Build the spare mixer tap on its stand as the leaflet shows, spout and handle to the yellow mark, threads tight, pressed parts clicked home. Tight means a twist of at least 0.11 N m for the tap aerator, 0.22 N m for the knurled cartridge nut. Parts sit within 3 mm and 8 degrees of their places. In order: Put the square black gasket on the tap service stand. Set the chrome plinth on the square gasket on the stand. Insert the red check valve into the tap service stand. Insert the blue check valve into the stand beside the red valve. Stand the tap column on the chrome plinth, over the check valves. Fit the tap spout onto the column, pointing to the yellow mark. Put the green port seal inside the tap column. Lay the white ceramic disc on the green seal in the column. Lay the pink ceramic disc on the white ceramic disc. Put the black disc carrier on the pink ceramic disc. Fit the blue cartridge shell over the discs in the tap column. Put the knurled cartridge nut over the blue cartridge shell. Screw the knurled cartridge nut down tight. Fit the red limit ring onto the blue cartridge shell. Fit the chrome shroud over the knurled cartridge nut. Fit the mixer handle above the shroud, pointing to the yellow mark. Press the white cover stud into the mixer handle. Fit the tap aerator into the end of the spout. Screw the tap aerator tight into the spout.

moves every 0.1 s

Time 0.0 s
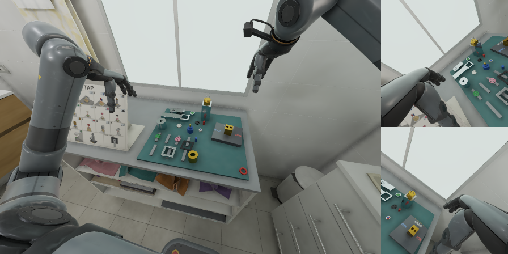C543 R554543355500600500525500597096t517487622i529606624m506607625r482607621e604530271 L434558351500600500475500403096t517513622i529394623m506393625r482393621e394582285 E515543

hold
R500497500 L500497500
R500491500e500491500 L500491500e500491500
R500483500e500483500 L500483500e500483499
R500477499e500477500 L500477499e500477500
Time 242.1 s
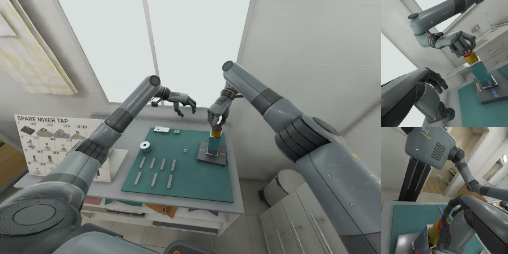C543 R528595351496598480425484436014t517524608i525563610m506545564r486543556e563549293 L494596384534594505407535488047t517485624i526422625m506422625r487459566e417582305 E515543

R500503500
hold
R500500500
Rt501503498
R500500500
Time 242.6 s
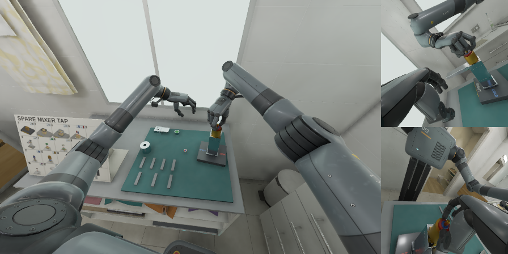C543 R529595351496598481425484436014t517524608i525563611m506545564r486543556e563549293 L494596384534594505407535488047t517485624i526422625m506422625r487459566e417582305 E515543

hold
hold
hold
Rt501502499i500493496 L488505494500493502500t500504500i500496500m500496500
R500499500t500501500i500499500 L473511487499484505500t500510500i501490500m500490500
Rt500499500i500501500 L459517480498476507500t500511500i501489500m500489500
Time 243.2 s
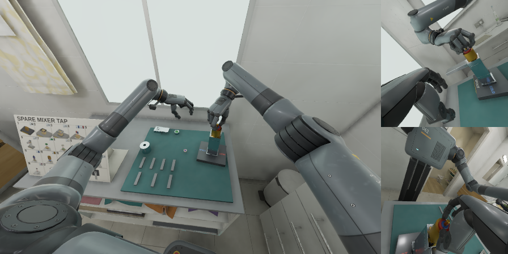C543 R528595351496598481425484436014t517524609i525563611m506545564r486543556e562549293 L488599382530595508408531477054t517488624i527418625m506418625r487459566e410583300 E515543

R499499499t500498500i500502500 L451520476497471508500
Rt500497500i500503500 L449522474495469508500
Rt500496500i500503500 L449522475495469507500e465499452
Rt500492500i501510499m500499503r500499503 L448523475494468507500e473501453
R500498500i501510498m500500506r500498506 L447523476492468507500
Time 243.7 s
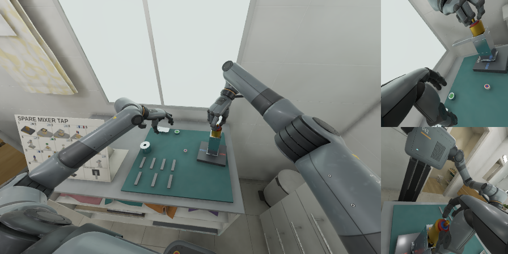C543 R528595351496598480425484436021t517519609i526568611m506545564r486543557e563549293 L460611369510599512433516428070t517496624i527410625m506410625r487459566e389584274 E515543

R500491500500502500500t500497499i501507498m500500506r500497506 L447524477491469506500
R502483501500505501500t500501499m500500506r500498507 L449523479492470505500
R508476504499511503500m500500505 L461521483494476503500
R517474508499518504500m500499505 L474518489495484502500
R532487515500526505500t500501500r500500502 L487512495497492502500
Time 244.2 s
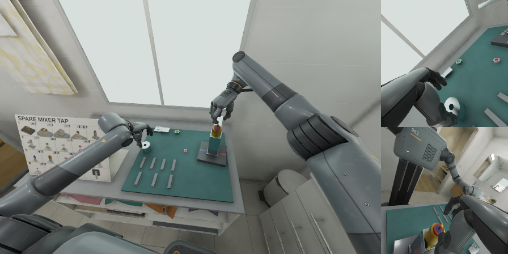C543 R532585353490598481416481449026t517517608i527575609m506544573r487540566e571547292 L437622359501600502473502404070t517497624i527410625m506410625r487459566e384586257 E515543

R544504522501531507500
R550515525502533508500
R551519526503534507500e541514480
R550520525503533506500
R547519523504532505500
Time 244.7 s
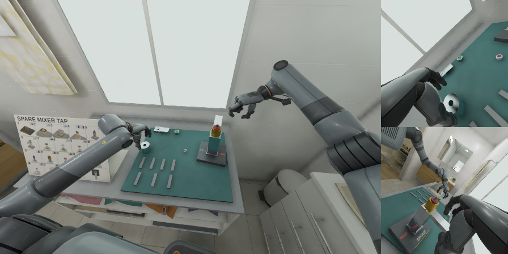C543 R556591366471596496404471505026t517517608i527575609m506543575r487540567e591554283 L436623358499600501475501403070t517497624i527410625m506410625r487459566e384586257 E515543

R538516519504526504500
R528512514503518503500
R515507508502510501500
hold
L499500500
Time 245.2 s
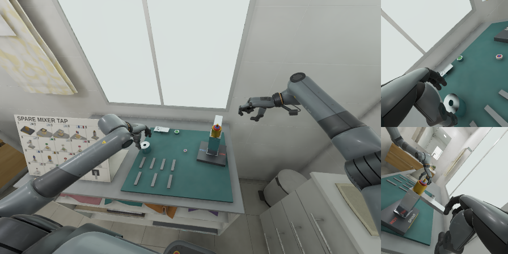C543 R568597373468594509411466531026t517517608i527575609m506543575r487540567e599559277 L436623358499600501475501403070t517497624i527410625m506410625r487459566e384586257 E515543

hold
hold
hold
L499506500
L498514500499500500500
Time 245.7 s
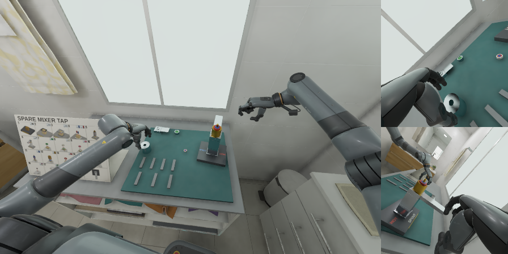C543 R568597373468594509411467531026t517517608i527575609m506543575r487540567e599559277 L435624358499600501475501403070t517497624i527410625m506410625r487459566e384586257 E515543

L499520500
L500521501
L499518500
L500513500
L500507500
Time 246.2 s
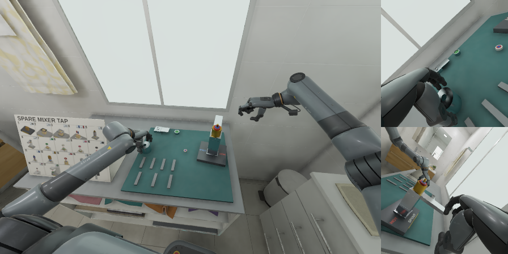C543 R568597373468594509411467530026t517517608i527575609m506543575r487540567e599559276 L435634358499600500475500403070t517497624i527410625m506410625r487459566e386589256 E515543

hold
hold
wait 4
Lt500494500i499505500m500505500
hold
Li499505500m500505500
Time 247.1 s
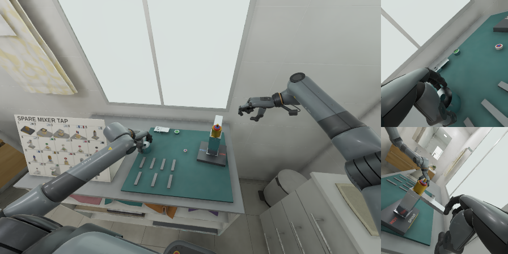C543 R568597373468594509411467530026t517517608i527575609m506543575r487540567e599559277 L435634358499600500475500403061t517492624i527414625m506414625r487459566e386589256 E515543

Lt500495500i500505500m500505500
Lt500496500i500505500m500505500
Lt500496500i500505500m500505500
Lt500496500i500505500m500505500
Lt500496500i500505500m500505500
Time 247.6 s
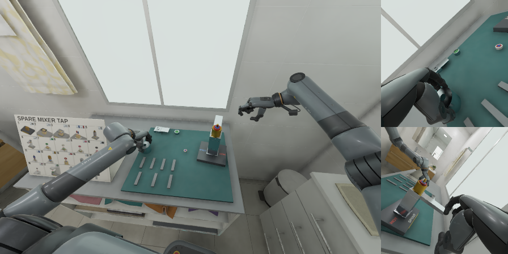C543 R568597373468594509411467530026t517517608i527575609m506543575r487540567e599559277 L435634358499600500475500403049t517487624i526421625m506421625r487459566e386589256 E515543

Lt500496500i500505500m500505500
Lt500501500i500505500m500505500
Lt500497500i500502500m500502499
Lt501487498i500505499m500506498r500500498
Lt502476496i499508498m500508497r500500497
Lt502475495i499510498m500510497
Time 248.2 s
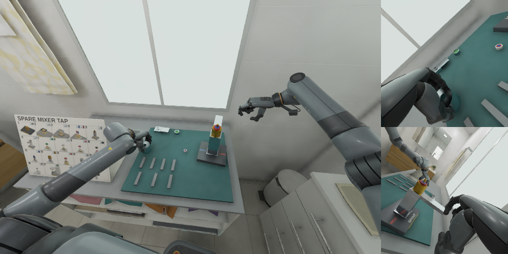C543 R568597373468594509411467530026t517517608i527575609m506543575r487540567e599559277 L435634358499600500475500403043t517484623i526425624m506424624r487459564e386589256 E515543

Lt502475495i499512498m500512497r500500497
Lm500513497r500500497
hold
Lr500500497
hold
L502495499500501500500
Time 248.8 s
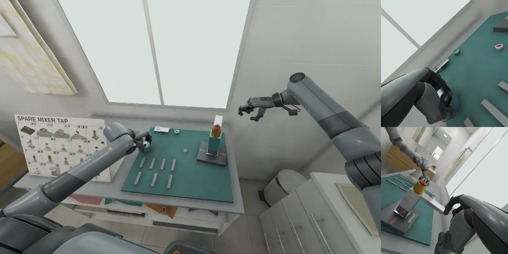C543 R568597373468594509411467530026t517517608i527575609m506543575r487540567e599559277 L435634358499600500475500403042t517484623i526425624m506425625r487459560e386589256 E515543

L505487499500503500500r500499498
L515479499500508500500
L529473498500514500500
L541468497500520500500r500499498
L547465497500524500500
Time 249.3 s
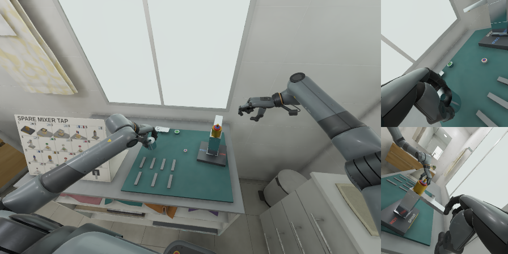C543 R568597373468594509411467530026t517517608i527575609m506543575r487540567e599559277 L447622358499600500456500410042t517484623i526425624m506425625r487458557e385585263 E515543

L550464497500526500500
L552464497500526499500
L551464496500526499500
L551464496500526500500
L552463497499526500500
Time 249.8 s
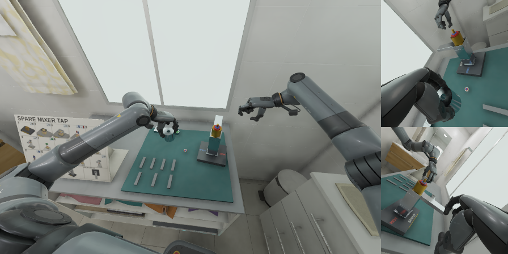C543 R568597373468594509411467530026t517517608i527575609m506543575r487540567e599559277 L474603356499600501419500441042t517484623i526425624m506425625r486457556e392579283 E515543

L552463497499526499500
L552464496500526499500
L552464496500525499500
L552463496500525499500
L551464496500526499500
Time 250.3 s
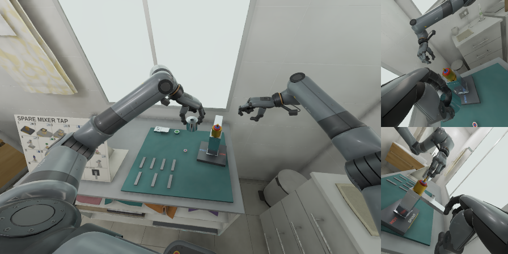C543 R568597373468594509411467530026t517517608i527575609m506543575r487540567e599559276 L503584354500600500401500486042t517484623i526425624m506425625r486457556e413573307 E515543

L551465497500526500500
L553467496500527500500
L546483496500525499500
L533510497500522499500
L517526499500516499500
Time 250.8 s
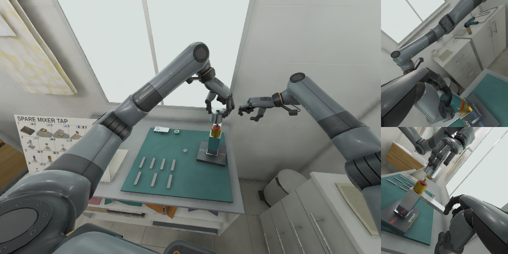C543 R568597373468594509411467530026t517517608i527575609m506543575r487540567e599559277 L527574352500600500406500533042t517484623i526425624m506425625r486457556e439564319 E515543

L505527500501509499500
L500518500501504500500
L500508499
L500501499
hold
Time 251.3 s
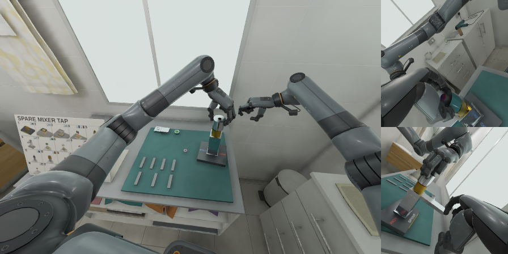C543 R568597373468594509411467530026t517517608i527575609m506543575r487540567e599559277 L529582352500600500409500542042t517484623i526425624m506425625r486457556e441567318 E515543

hold
hold
L498500500500500499500
L498501500
L498501500
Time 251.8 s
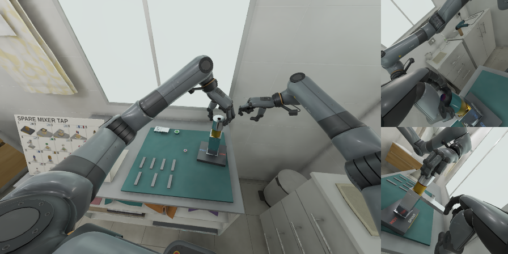C543 R568597373468594509411467530026t517517608i527575609m506543575r487540567e599559277 L529583352501600500409501541042t517484623i526425624m506425625r486457556e441568318 E515543

L498501500501500500500
L499501500
hold
hold
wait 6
L500501500
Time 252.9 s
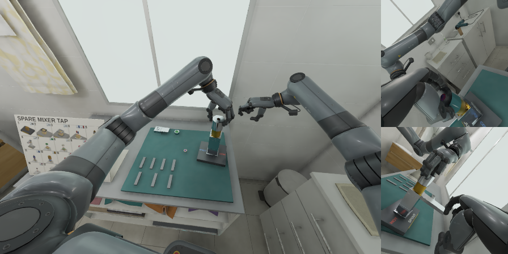C543 R568597373468594509411467530026t517517608i527575609m506543575r487540567e599559276 L528583352501600501409500541042t517484623i526425624m506425625r486457556e440568318 E515543

L500504500
L500505499
L500505499
L500506500
L500506500
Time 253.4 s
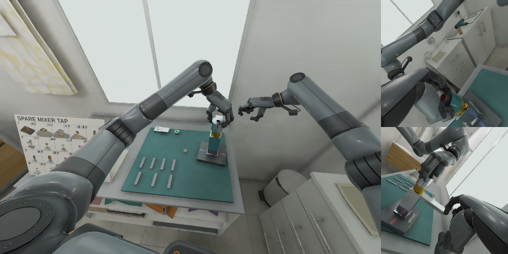C543 R568597373468594509411467530026t517517608i527575609m506543575r487540567e599559277 L528586352501600501409500541042t517484623i526425624m506425625r486457556e440570317 E515543

L500505500
L500505500
L500506500
L500506499
L500505499
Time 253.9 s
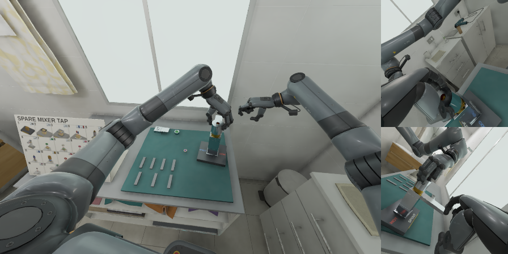C543 R568597373468594509411467530026t517517608i527575609m506543575r487540567e599559276 L528589352501600501409500541042t517484623i526425624m506425625r486457556e440571317 E515543

L500505500
L500505500
L500505500
L500505499
L500506499
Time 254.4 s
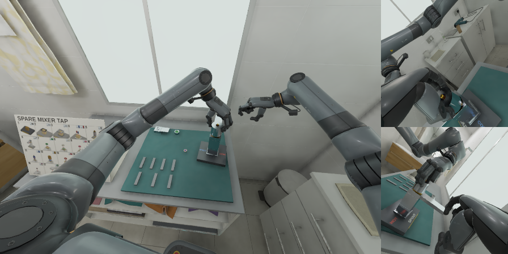C543 R568597373468594509411467530026t517517608i527575609m506543575r487540567e599559276 L528592352501600501409500541042t517484623i526425624m506425625r486457556e439572316 E515543

L500505500
L500505500
L500504500
hold
hold
R500500495500508500500 Lt501481497i499509499m500509498
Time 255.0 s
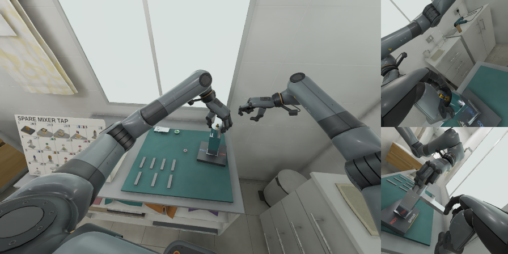C543 R568597373468594510411467530026t517517608i527575609m506543575r487540567e599559277 L528594352501600501409500541042t517484623i526425624m506425625r486457556e439573316 E515543

R500499488500517500500 L499502500t500494499i500503499m500503499
R500499480500524500500e543501451 Lt500501500i500499500m500499500
R499498476501527501500e541489447 Lt500501500i500499500m500499500
R497499476501527501500e532484452 L500501500t500502500i500498500m500498500
R496499479500525501500e522481461 Lt500502500i500498500m500498500
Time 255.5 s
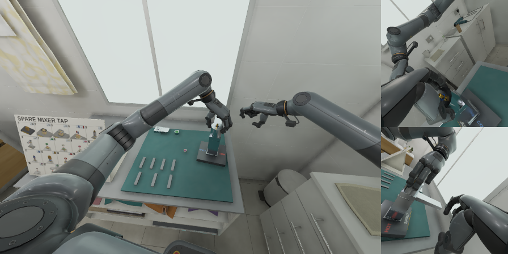C543 R568596364476594522431467565026t517517608i527575609m506543575r487540567e619557253 L528594352501600501409500541047t516487623i526423625m506423625r486457556e439573316 E515543

R496499481500523501500 Lt500505500i501494500m500493500r500501502
R497499481500521501500 Lt501508500i501491500m500490500r500501505
R496498481500520501500 Lt501506500i501492500m500492500r500503506
R496499482500520500500 Lr500502506
R496499483501522500500e502527484 L499498500r500501505
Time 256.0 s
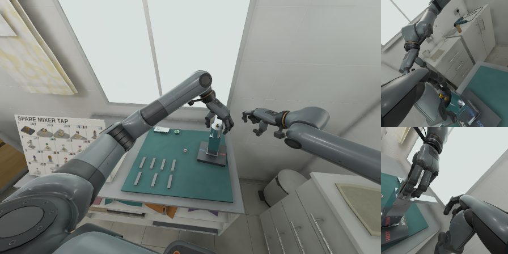C543 R567596354486594530462467587026t517517608i527575609m506543575r487540567e624552239 L528594352501600501409500541063t517494623i527414624m506413625r487460562e439573316 E515543

R497499479501528500500 L499491500500498500500r500500504
R497499475500534500500 L500482501500496500500
R497497474500536500500 L498472504500494500500
R497496475501534500500 L495468512500490500500t500499500
R498498479500528499500 L488473530500485500500
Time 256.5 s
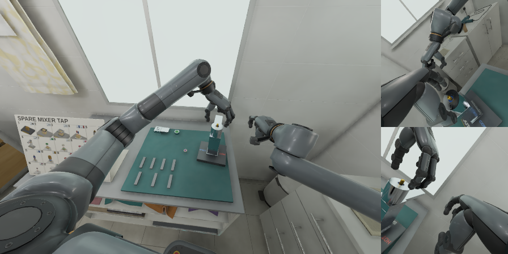C543 R566594341504594534516466592026t517517608i527575609m506543575r487540567e623567236 L527583355501600501405500532064t517494623i527414624m506413625r487460566e439569318 E515543

R499499485500521499500 L482482546500481500500
R500499494499512499500 L478492554500479500500r500500501
L475499554500478500500
R501501500 L467503548500477500500
L458506539500476500500
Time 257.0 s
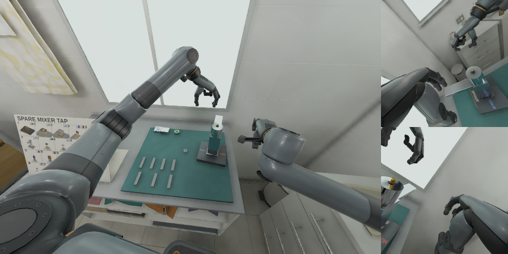C543 R566594336512594532534466588026t517517608i527575609m506543575r487540567e620571240 L514579381500600500400500494064t517493623i527414624m506413625r487460567e437563318 E515543

L449509528500475500500
L443511518501475500500e458510486
L441512513501476500500e456508483
L442512511500476500500
L443512510500476500500
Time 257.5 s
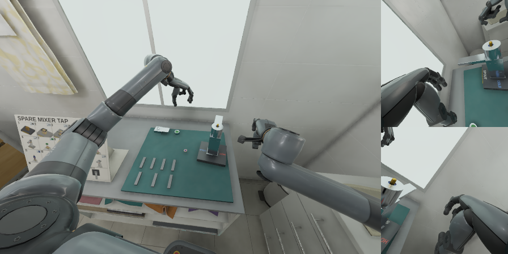C543 R566594336512594532534466588026t517517608i527575609m506543575r487540567e621571241 L485585391500600500414500450064t517493623i527414624m506413625r487460567e417567311 E515543

L443512510500476500500
L442512511500476500500
L443515511499476500500
L448523510499475500500
L457534508500476501500
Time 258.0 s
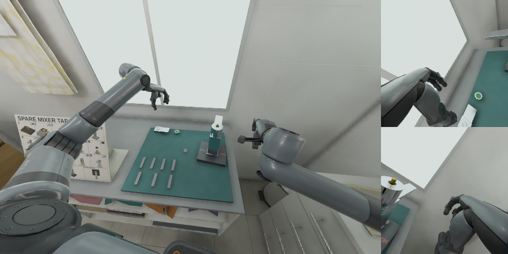C543 R566594336512594532534466588026t517517608i527575609m506543575r487540567e621571241 L454593397501600500445500416064t517493623i527414624m506413625r487460567e402570300 E515543

L474547505500479501500
L489556502500482501500
L498559500500484500500
L500557500500486500500
L501545500500489500500
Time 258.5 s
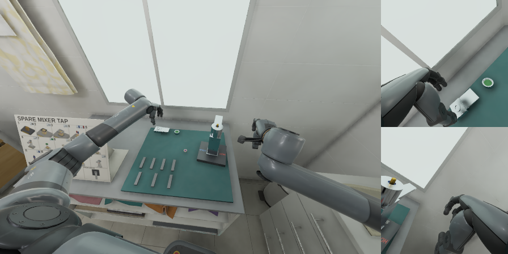C543 R566594336512594532534466588026t517517608i527575609m506543575r487540567e620571241 L446621399500600499476500403064t517493623i527414624m506413625r487460567e402581294 E515543

L502531499501493501500
L501515499501497501500
L501505499500499500500
hold
hold
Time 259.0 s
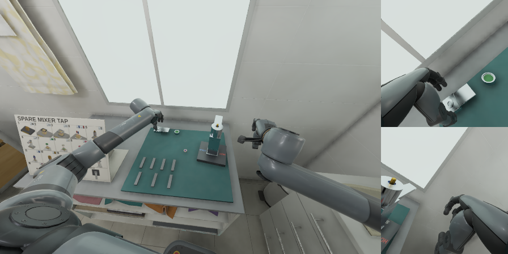C543 R566594336512594532534466588026t517517608i527575609m506543575r487540567e620571241 L446630398500600500483500401064t517493623i527414624m506413625r487460567e403585293 E515543

L500500500t500499500i500501500m500501500
L501506500
L501513500501499500500
L501519500
L500521500e503505499
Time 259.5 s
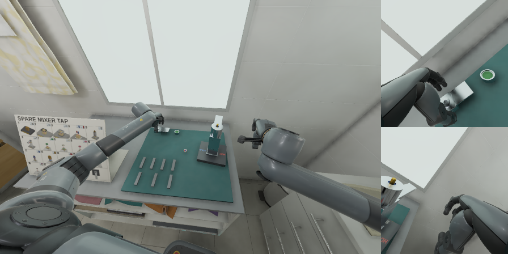C543 R566594336512594532534466588026t517517608i527575609m506543575r487540567e620571241 L447636399500600500484500401062t517493623i527414624m506414625r487460567e405587292 E515543

L500518499e501503499
L500513500
hold
hold
L500500500
hold
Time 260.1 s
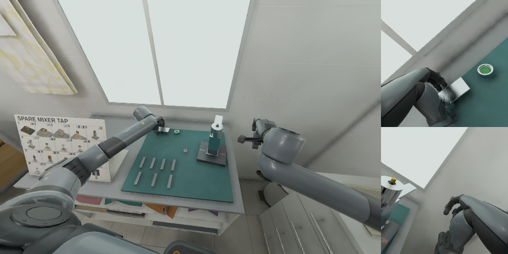C543 R566594336512594532534466588026t517517608i527575609m506543575r487540567e620571241 L447640399500600501484501401062t517493623i527414624m506414625r487460567e405588292 E515543

hold
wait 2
Lt500494500i499506500m500505500
hold
Lm500505500
Lt500496500i500505500m500505500
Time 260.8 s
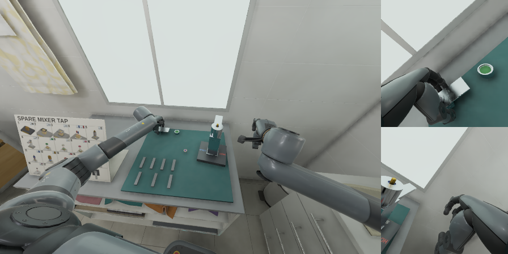C543 R566594336512594532534466588026t517517608i527575609m506543575r487540567e621571241 L447640399500600501484501401051t517487623i527420624m506419625r487460567e405589292 E515543

Lt500496500i500505500m500505500
Lt499496500i500505500m500505500
Lt499496500i500505500m500505500
Lt500496500i500499500m500505500
Lt500496500i500499500m500505500
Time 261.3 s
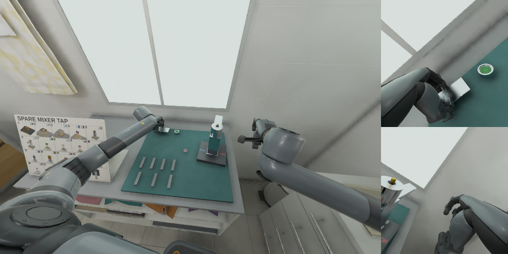C543 R566594336512594532534466588026t517517608i527575609m506543575r487540567e621571241 L447640399500600501484501401042t517483623i526424625m506425625r487460567e405589292 E515543

Lt501495500i500503500m500502499r500500499
Lt501485498i499509499m500507498r500500498
Lt502476495i499513498m500512496r500500497
Lt502475494m500513496r500500497
Lt502473493i499514497m500515495r500500497
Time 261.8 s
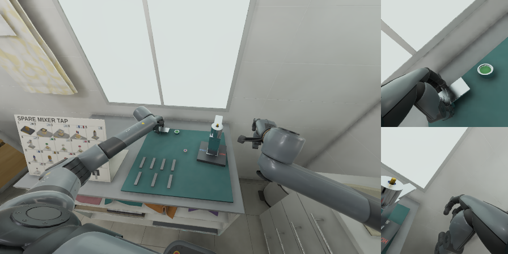C543 R566594336512594532534466588026t517517608i527575609m506543575r487540567e620571241 L447640399500600500484500401038t517481624i526426625m506426625r487460564e405589292 E515543

Lr500500497
Lr500500497
Li499514497r500500497
L502494499500499501500
L505486497500497501500r500499497
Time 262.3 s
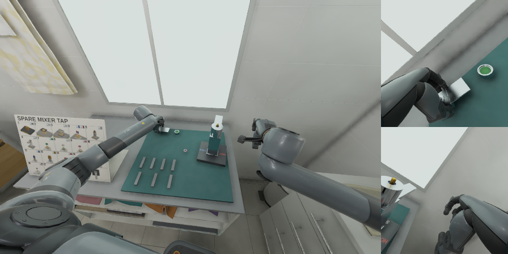C543 R566594336512594532534466588026t517517608i527575609m506543575r487540567e621571240 L447639398499600500485500401038t516481624i526426625m506426625r487460560e405588292 E515543

L513475493500493500500
L525468486500487500500
L536462481500482500500r500499499
L542459478500480500500
L544458477500479500500
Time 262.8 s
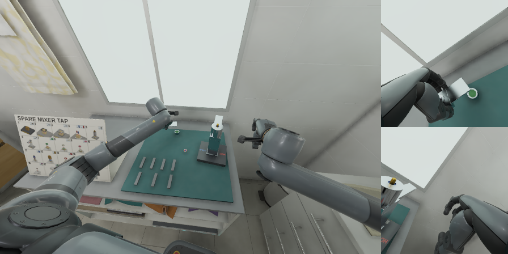C543 R566594336512594532534466588026t517517608i527575609m506543575r487540567e621571241 L463620389500600501514501401038t516481624i526426625m506426625r487458557e409590294 E515543

L544457477500478500500t503473493m500514496r500499499
L544456477499477500500
L544456477499477500500e544492527
L540461479499481501500
L531470484500486501500e532488518
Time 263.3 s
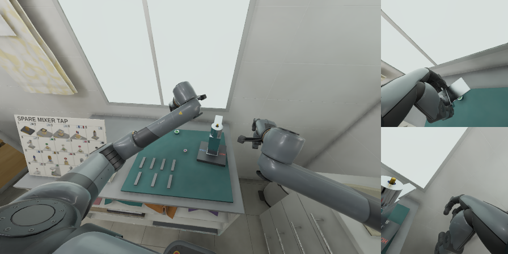C543 R566594336512594532534466588026t517517608i527575609m506543575r487540567e620571241 L485599378500600501550501414038t516481624i526426625m506426625r486458556e429588306 E515543

L525477488500490500500e506461524
L521480489499490500500e490437528
L518479488499488500500e493428525
L526476484499486500500e508422521
L534472481499483500500e525419517
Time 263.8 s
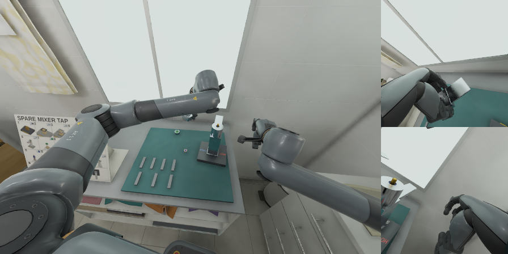C543 R566594336512594532534466588026t517517608i527575609m506543575r487540567e621571240 L500587371499600501569501427038t516481624i526426625m506426625r486458556e432558318 E515543

L542474478499478499500e543423509
L550480473499474499500e560434501
L551487472500473500500e566449493
L548494474500475500500e564466487
L538501479500480500500e552480486
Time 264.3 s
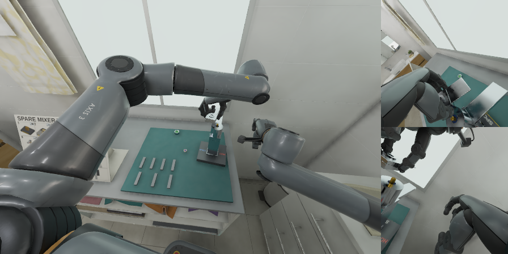C543 R566594336512594532534466588026t517517608i527575609m506543575r487540567e620570241 L525580357500600501594501465038t516481624i526426625m506426625r486458556e461526318 E515543

L525506486500487500500e535489488
L512506493500494499500e518495494
hold
hold
hold
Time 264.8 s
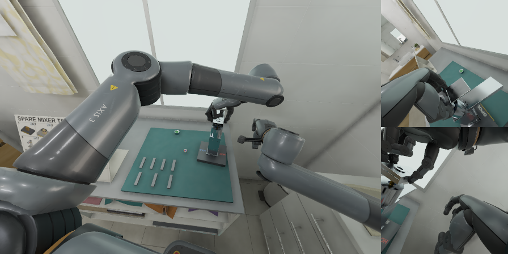C543 R566594336512594532534466588026t517517608i527575609m506543575r487540567e621571240 L530583354500600501596500474038t516481624i526426625m506426625r486458556e471524315 E515543

hold
hold
L499501500500499499500t504473493
Le499495498
L499501500501499499500
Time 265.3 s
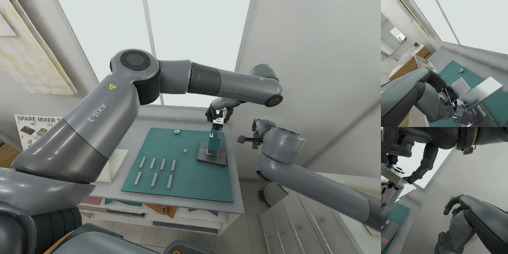C543 R566594336512594532534466588026t517517608i527575609m506543575r487540567e621571240 L530583355501600501597499474038t517481624i526426625m506426625r486458556e471523314 E515543

hold
hold
hold
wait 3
L500499499500501500500
L500499500500502500500e499494498
